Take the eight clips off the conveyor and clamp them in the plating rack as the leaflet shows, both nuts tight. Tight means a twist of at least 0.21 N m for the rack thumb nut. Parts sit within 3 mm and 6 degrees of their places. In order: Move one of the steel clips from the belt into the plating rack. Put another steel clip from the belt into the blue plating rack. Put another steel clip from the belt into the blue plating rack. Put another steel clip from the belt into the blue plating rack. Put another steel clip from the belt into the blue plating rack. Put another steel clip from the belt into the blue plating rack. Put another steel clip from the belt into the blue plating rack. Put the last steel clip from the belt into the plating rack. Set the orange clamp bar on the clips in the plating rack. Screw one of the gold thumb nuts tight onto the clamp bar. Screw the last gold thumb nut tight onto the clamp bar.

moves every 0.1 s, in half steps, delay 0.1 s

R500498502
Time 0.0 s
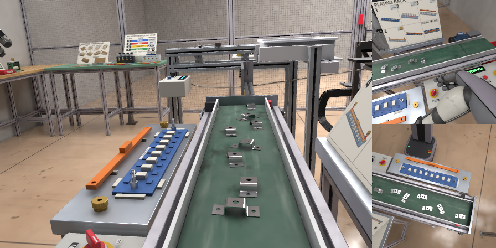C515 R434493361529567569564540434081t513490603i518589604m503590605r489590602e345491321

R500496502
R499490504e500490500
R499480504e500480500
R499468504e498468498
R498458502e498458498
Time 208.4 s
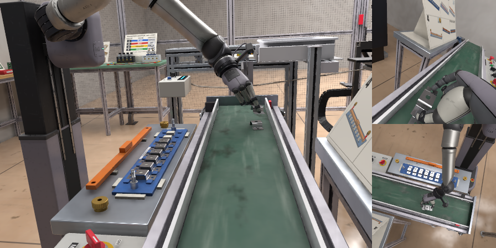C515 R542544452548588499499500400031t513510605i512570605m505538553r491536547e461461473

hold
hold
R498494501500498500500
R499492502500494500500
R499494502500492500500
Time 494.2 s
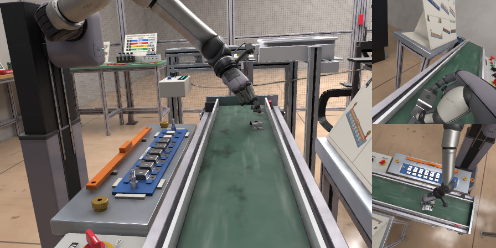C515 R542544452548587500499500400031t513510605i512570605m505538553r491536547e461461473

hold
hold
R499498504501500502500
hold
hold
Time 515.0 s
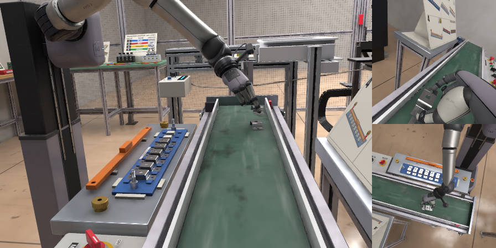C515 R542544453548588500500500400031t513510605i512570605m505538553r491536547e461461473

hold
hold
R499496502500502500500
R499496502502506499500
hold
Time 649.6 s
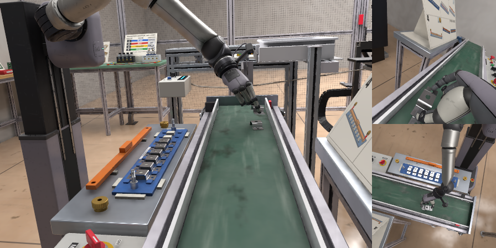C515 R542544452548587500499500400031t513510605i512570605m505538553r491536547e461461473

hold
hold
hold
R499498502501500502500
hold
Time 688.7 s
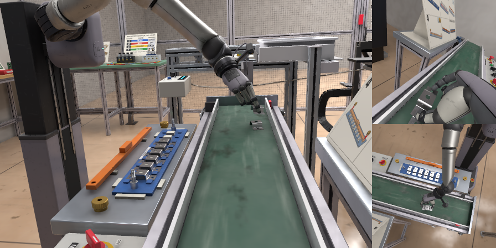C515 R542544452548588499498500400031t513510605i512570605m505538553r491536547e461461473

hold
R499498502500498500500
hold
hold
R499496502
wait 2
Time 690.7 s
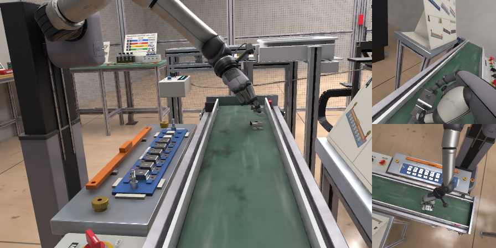C515 R542544452548588499499500400031t513510605i512570605m505538553r491536547e461461473

hold
hold
R499496502499500498500
hold
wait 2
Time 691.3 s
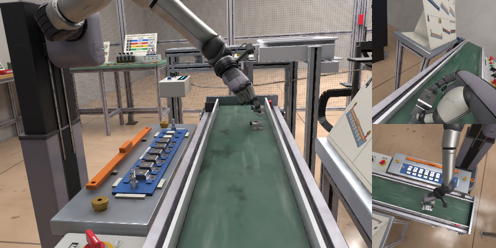C515 R542544452548588499499500400031t513510605i512570605m505538553r491536547e461461473

R497498503500498500500
hold
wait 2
R499498502500502500500
hold
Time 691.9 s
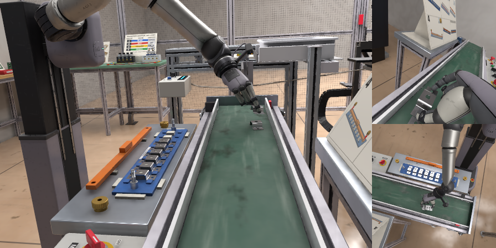C515 R542544453548588500500500400031t513510605i512570605m505538553r491536547e461461473

R499498502500502500500
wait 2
R499496502
hold
R501496502
hold
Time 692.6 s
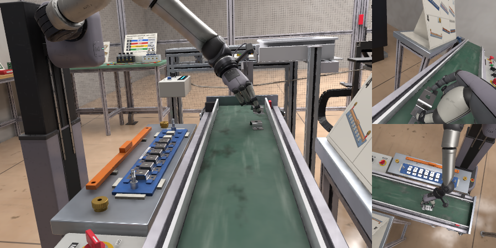C515 R542544452548588499499500400031t513510605i512570605m505538553r491536547e461461473

hold
hold
R496498501
hold
hold
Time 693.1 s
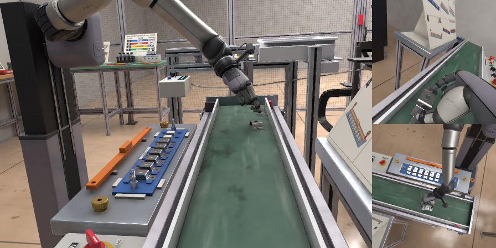C515 R542544452548588499499500400031t513510605i512570605m505538553r491536547e461461473

hold
hold
R499498504
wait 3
R499496502
hold
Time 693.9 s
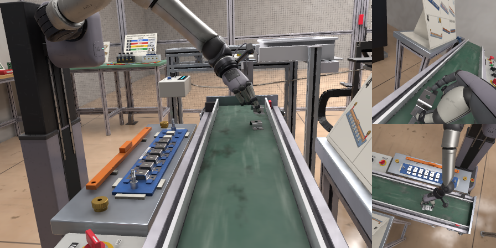C515 R542544452548588499499500400031t513510605i512570605m505538553r491536547e461461473

R499496502500498500500
hold
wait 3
R498498501500502500500
hold
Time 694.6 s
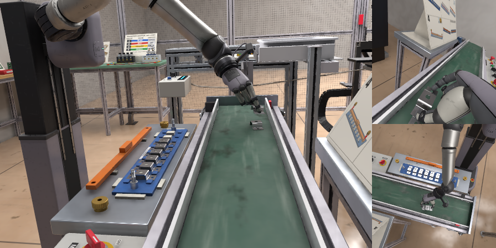C515 R542544452548588500500500400031t513510605i512570605m505538553r491536547e461461473

hold
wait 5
R497496505
hold
hold
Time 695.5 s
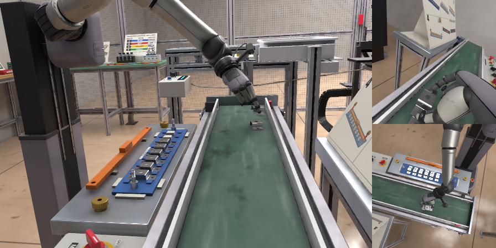C515 R542544452548588500499500400031t513510605i512570605m505538553r491536547e461461473

R499498502
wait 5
R499498502500498500500
hold
hold
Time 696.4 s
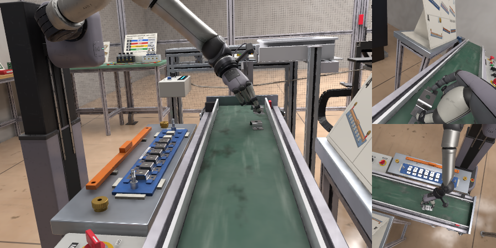C515 R542544452548588500499500400031t513510605i512570605m505538553r491536547e461461473

hold
R499496502
R499496502498502499500
hold
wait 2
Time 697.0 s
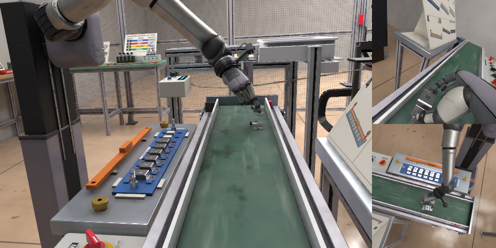C515 R542544452548588499499499400031t513510605i512570605m505538553r491536547e461461473

hold
hold
hold
R497498503502500501500
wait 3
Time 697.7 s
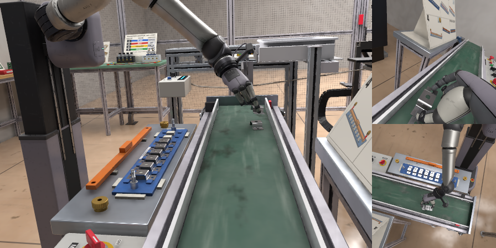C515 R542544452548588500499500400031t513510605i512570605m505538553r491536547e461461473

hold
R499498502498500499500
hold
R499498504
R499498504500500500500
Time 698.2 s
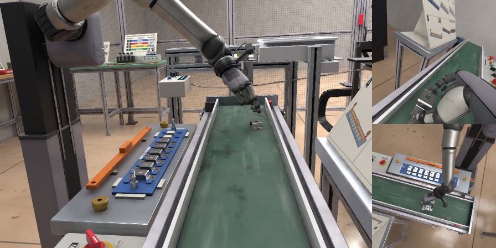C515 R542544452548588499499500400031t513510605i512570605m505538553r491536547e461461473

hold
hold
R498496501
hold
hold
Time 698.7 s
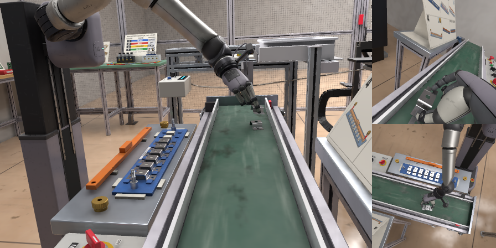C515 R542544453548588499499500400031t513510605i512570605m505538553r491536547e461461473

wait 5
R499498502
hold
hold
hold
hold
R498498501
hold
hold
hold
hold
R499496504
hold
hold
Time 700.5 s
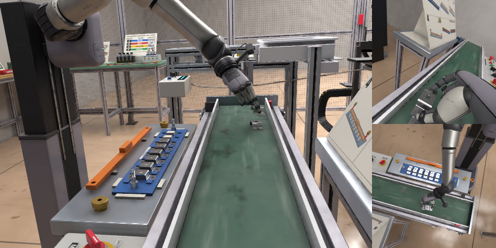C515 R542544452548588499499500400031t513510605i512570605m505538553r491536547e461461473

hold
hold
R498498501
hold
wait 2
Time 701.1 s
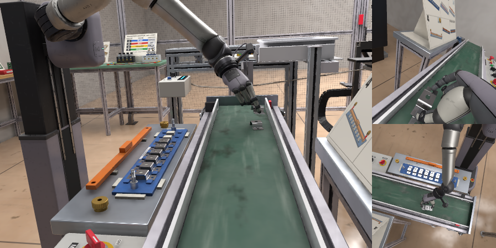C515 R542544452548588499499500400031t513510605i512570605m505538553r491536547e461461473

R497498503500502500500
R497498505500504500500
hold
hold
hold
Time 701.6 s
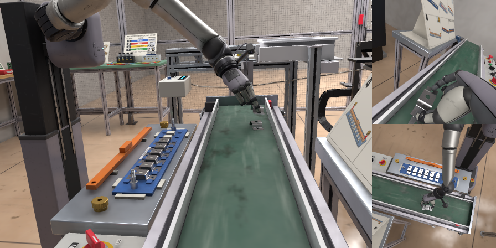C515 R542544452548588499497500400031t513510605i512570605m505538553r491536547e461462473

R499496502500498500500
R499496502500496500500
hold
hold
hold
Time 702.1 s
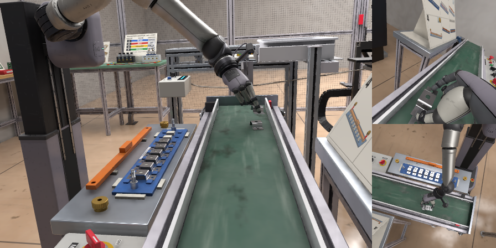C515 R542544452548588499499500400031t513510605i512570605m505538553r491536547e461461473

hold
hold
hold
hold
R498498501
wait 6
R499496504
R499496504498502499500
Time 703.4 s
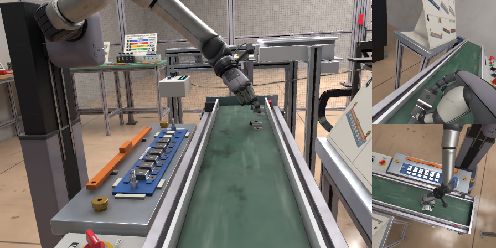C515 R542544452548588500499500400031t513510605i512570605m505538553r491536547e461461473

hold
hold
R499498502500500500500
hold
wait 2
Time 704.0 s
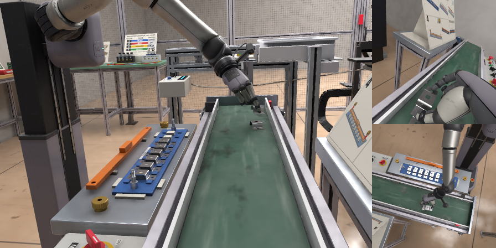C515 R542544452548588499498499400031t513510605i512570605m505538553r491536547e461461473

R497498503500498500500
hold
hold
hold
R501498502500498500500
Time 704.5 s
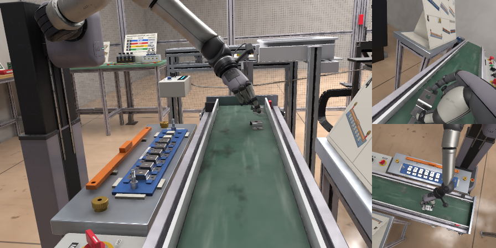C515 R542544452548588499499500400031t513510605i512570605m505538553r491536547e461461473

hold
R499498502500498500500
R499498502500498500500
hold
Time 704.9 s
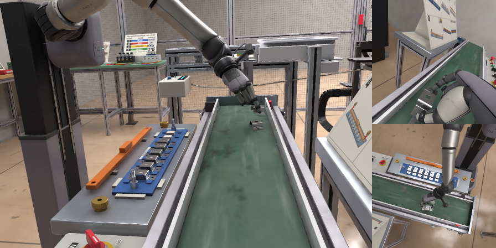C515 R542544452548588500500500400031t513510605i512570605m505538553r491536547e461461473

hold
R499496502
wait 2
R497496503500502500500
hold
R497496503500502500500
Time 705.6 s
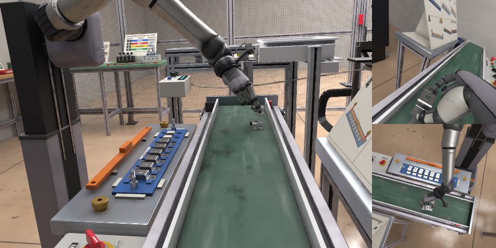C515 R542544452548588500500500400031t513510605i512570605m505538553r491536547e461461472

hold
R499498502
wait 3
R499498502500502500500
hold
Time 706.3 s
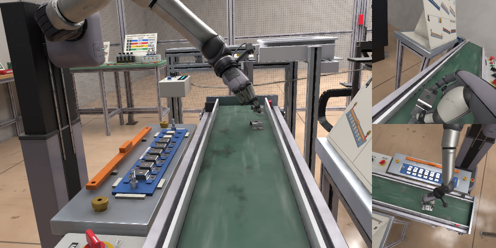C515 R542544452548588500499500400031t513510605i512570605m505538553r491536547e461461473

hold
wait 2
R498498501499498498500
hold
hold
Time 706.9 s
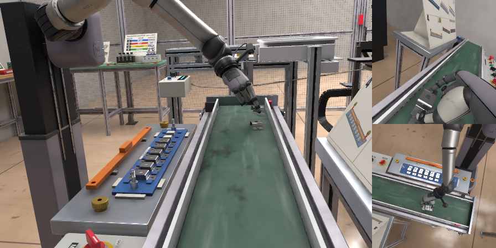C515 R542544452548588500499500400031t513510605i512570605m505538553r491536547e461461473

hold
R499496504498498501500
R499496504498496501500
hold
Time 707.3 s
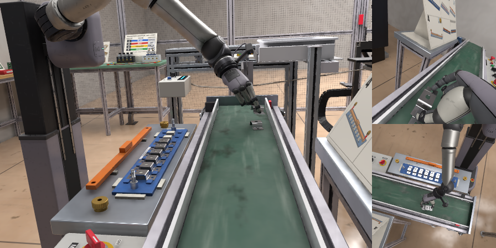C515 R542544452548588500500500400031t513510605i512570605m505538553r491536547e461461472

R497496503500496500500
hold
hold
hold
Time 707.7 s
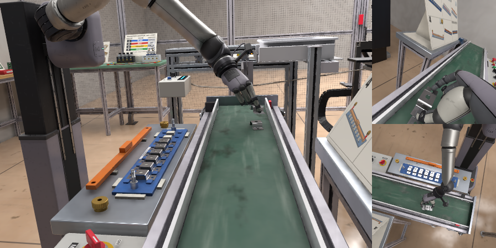C515 R542544452548588501502500400031t513510605i512570605m505538553r491536547e460461472

R499498502500504500500
R499498502500506500500
hold
hold
hold
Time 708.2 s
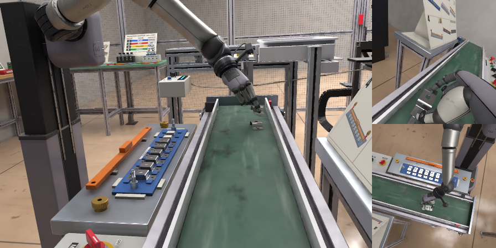C515 R542544452548588500500500400031t513510605i512570605m505538553r491536547e461461473

R501498502500502500500
hold
hold
hold
hold
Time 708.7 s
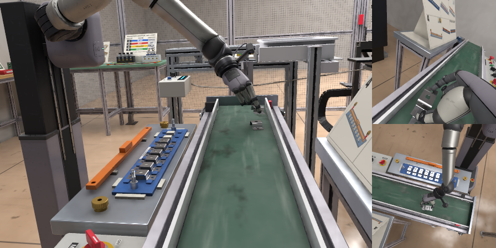C515 R542544452548588499499500400031t513510605i512570605m505538553r491536547e461462473

hold
R497498503
hold
hold
hold
R499496502
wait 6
R499498502500498500500
hold
hold
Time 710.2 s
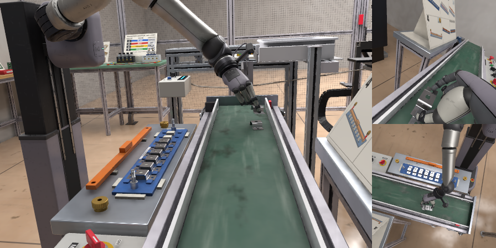C515 R542544452548588499499500400031t513510605i512570605m505538553r491536547e461461473

hold
R499496502500502500500
hold
R497498503
hold
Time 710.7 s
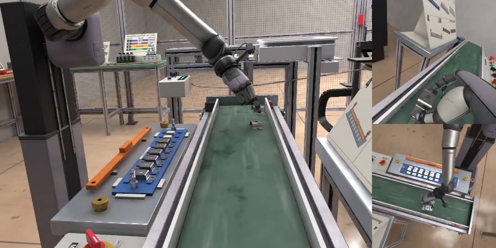C515 R542544452548588500499500400031t513510605i512570605m505538553r491536547e461461473

hold
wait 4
R501496502
hold
hold
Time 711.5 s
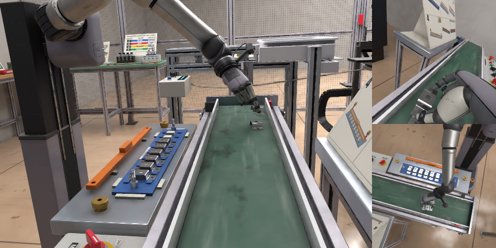C515 R542544452548588499499500400031t513510605i512570605m505538553r491536547e461461473

hold
hold
R499498502498498499500
hold
hold
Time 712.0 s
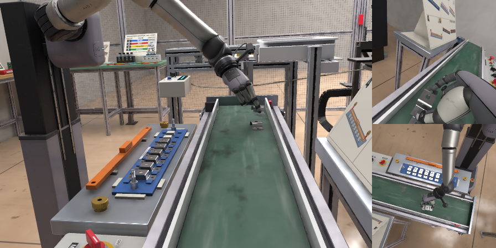C515 R542544452548588499499500400031t513510605i512570605m505538553r491536547e461461473

hold
hold
R497498503502502499500
hold
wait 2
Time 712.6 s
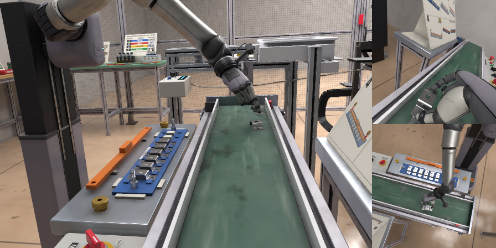C515 R542544452548588499499500400031t513510605i512570605m505538553r491536547e461461473

R499496502
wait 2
R499498502498500501500
hold
R499498502
hold
